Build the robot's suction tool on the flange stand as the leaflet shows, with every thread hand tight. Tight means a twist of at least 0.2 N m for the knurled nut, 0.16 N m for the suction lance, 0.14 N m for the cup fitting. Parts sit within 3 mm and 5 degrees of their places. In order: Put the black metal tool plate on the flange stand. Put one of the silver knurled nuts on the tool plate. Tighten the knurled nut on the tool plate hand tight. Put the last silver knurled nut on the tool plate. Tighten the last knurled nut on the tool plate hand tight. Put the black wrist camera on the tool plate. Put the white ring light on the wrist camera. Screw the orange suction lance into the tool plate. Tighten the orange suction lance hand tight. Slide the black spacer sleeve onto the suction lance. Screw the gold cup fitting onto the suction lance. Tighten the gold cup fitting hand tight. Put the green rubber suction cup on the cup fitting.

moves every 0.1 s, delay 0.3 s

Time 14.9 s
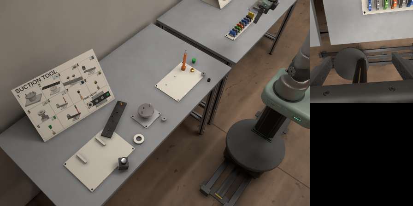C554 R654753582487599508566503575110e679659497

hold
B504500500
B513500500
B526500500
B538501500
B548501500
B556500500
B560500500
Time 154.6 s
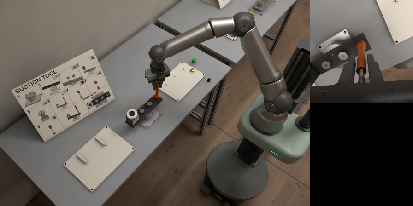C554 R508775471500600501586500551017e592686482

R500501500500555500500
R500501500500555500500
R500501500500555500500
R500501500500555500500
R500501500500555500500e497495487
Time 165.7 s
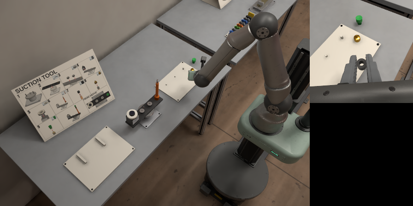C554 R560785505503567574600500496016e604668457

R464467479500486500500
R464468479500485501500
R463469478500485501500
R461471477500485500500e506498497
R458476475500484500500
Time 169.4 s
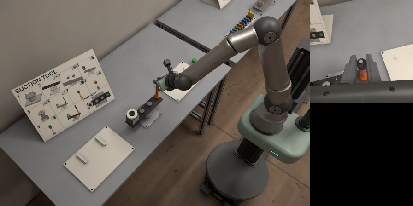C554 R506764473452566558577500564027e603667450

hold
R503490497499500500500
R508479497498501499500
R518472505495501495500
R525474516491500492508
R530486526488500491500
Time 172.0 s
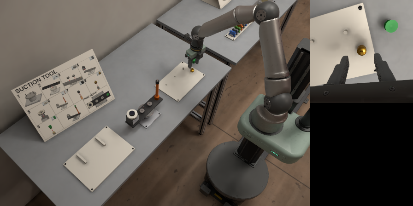C554 R560799533500600500577500564046e619683495

hold
R499499500
hold
hold
hold
R500513500499501500500
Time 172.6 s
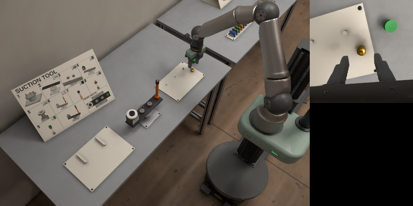C554 R560799533500600500577500563046e619683495

R500525500e495514513
R500526501e494514513
R500520500e494510508
R500513500e495506505
R500507500e498503503
R500503500e499501501
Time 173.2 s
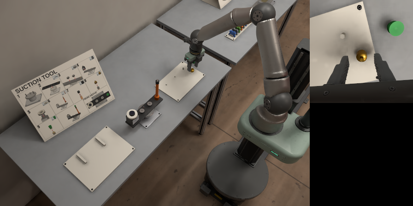C554 R560807533500600499578500563046e617687499

Re500501500
hold
hold
R500500500500500500465
R500500500
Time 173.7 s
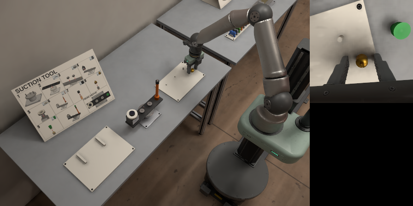C554 R560811533500600499578500563046e616689501

hold
hold
R500498499500500500490
R497488497500499500490
R493476493500498500500
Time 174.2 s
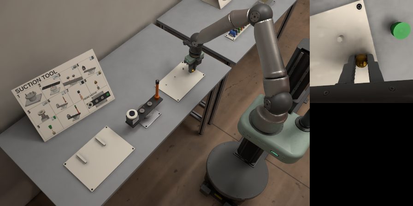C554 R560811533500600499578500563021e616689501

R485468482500496500500
R477466472500493500500
R473465468500492500500
R473465468500492499500
R473465467500492499500
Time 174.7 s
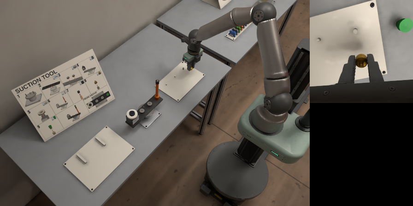C554 R555800528500600500575500566021e617684496

R472465467500491500500
R473465467499492500500
R473465468499492500500
R473465468500492500500
R472465467500492500500
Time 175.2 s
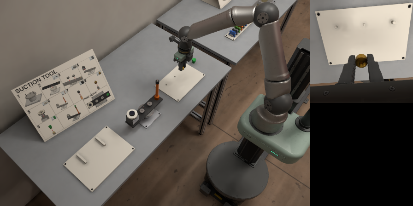C554 R540781510500600500563500578021e613676484

R472466467500492500500e491498491
R472468467500491500500
R470473465500491500500
R468480461500491500500
R467494460500490500500
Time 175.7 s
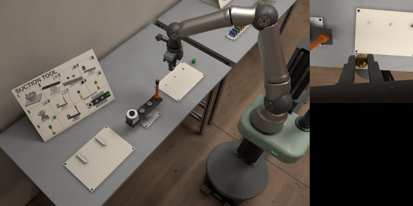C554 R525762492500600500550500586021e609673477

R469505463499491500500
R480506477499495500500
hold
hold
R500500500
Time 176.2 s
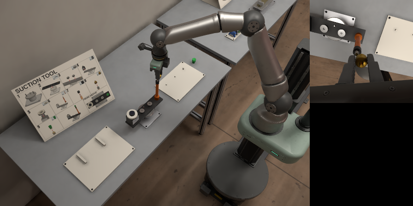C554 R508757472501600500535500594021e597677473

R500501500
R500503500
R500505501
R500507501
R500508501501500501500
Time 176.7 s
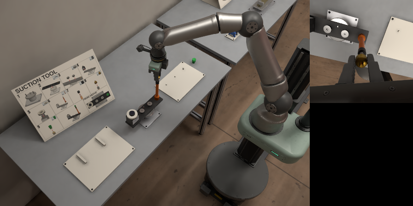C554 R508757471501600500535500594021e596678473

R500507500
R500505500
hold
R500501500
hold
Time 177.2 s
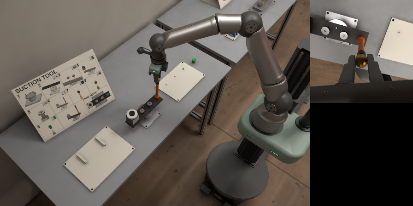C554 R508761471500600500535500594021e595678473

hold
R500501500500522500500
R500501500500545500500
R500501500500554500500
R500501500500554500500e498497489
R500501500500554500500
R500501500500554500500
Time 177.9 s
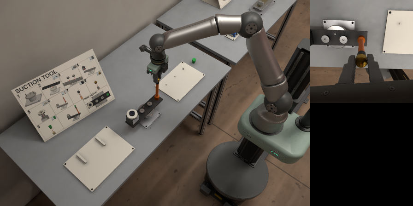C554 R508761471500600500563500577021e595677470

R500501500500554500500
R500501500500553500500
R500501500500553500500
R500501500500554500500
R500501500500554500500
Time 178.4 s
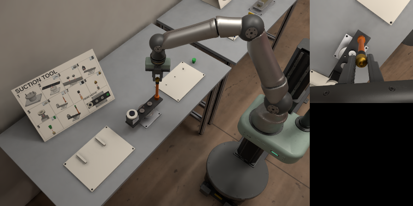C554 R508761471500600500599500486021e594675463

R500501500500554500500e498499492
R500501500500554500500
R500501500500554500500
R499501500501554500500
R499501500500554500500
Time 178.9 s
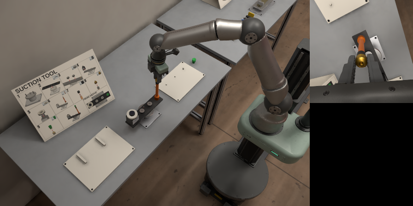C554 R508761471500600500539500408021e592674457

R499501500500553500500
R499501500501554500500
R500501500500554500500e498500492
R500501500500554500500
R499501500500554500500
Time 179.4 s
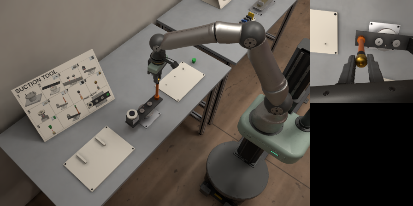C554 R508761471500600500442500418021e591674451

R499501500500554500500
R500501500500554500500
R500501500500553500500
R500501500500553500500e496501493
R500501500500554500500
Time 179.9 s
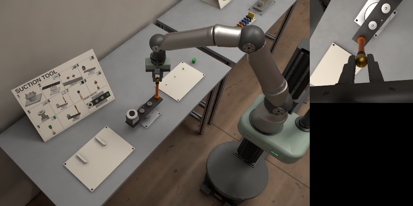C554 R508761471500600500400500508021e589674445

R500501500500554500500
R500501500500554499500
R500501500500554500500
R500501500500550500500
R500501500500531500500
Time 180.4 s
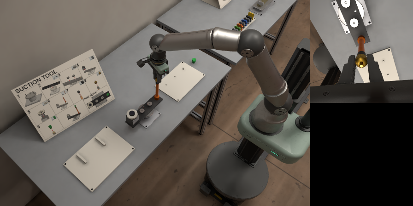C554 R508761471500600500454500589021e588674440

hold
hold
R500501500500500500500
hold
R500501500500496500510
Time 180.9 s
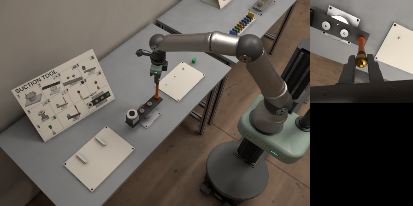C554 R508761471500600500521500598021e586675435

R500501500500477500507e502499508
R500501500500456500500
R500499501500447500500
R500499500500445500500
R500500500500445500500
R500500500500445500500
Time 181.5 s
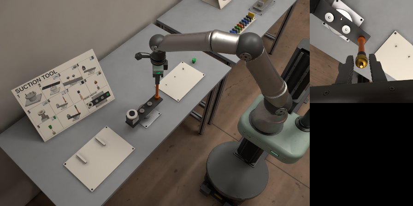C554 R508762471500600500487500599028e587675438

R500500500500445500500e503498513
R500500500500445500500
R500500500500446500500
R499500499500446500500
R500500500500445500500
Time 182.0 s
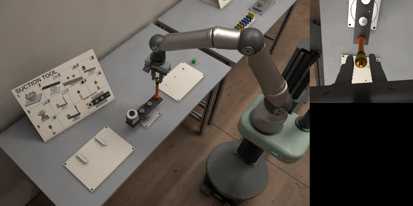C554 R507761471500600500408500539028e589674444

R500500501500445499500
R500500500500445499500e503501513
R500500500499445500500
R501500501499446500500
R500500500500446500500
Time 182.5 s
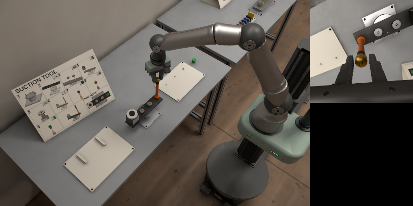C554 R507761471500600500420500440028e590673449

R499500500500445500500
R500500500500445500500
R500500500500446500500
R500500500500446500500e503502514
R500500500500445500500
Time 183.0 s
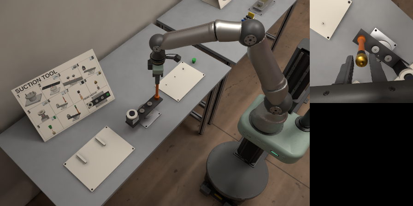C554 R507761471500600500511500401028e592674455

R501500500500445500500
R500500499500446500500
R500500500500453500483
R500500500500491500500
R500500500500533500500
